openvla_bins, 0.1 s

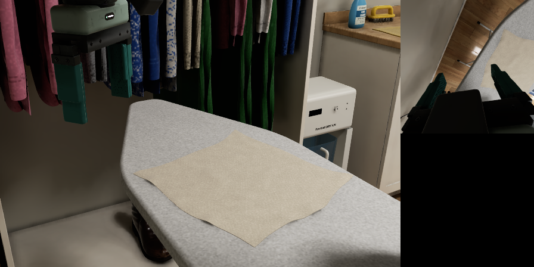R -131 -44 583, 0 92 40, 38 -37 85, 94. Camera 1272, 0 -92 -40

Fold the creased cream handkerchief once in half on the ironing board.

129 127 136 128 148 137 255
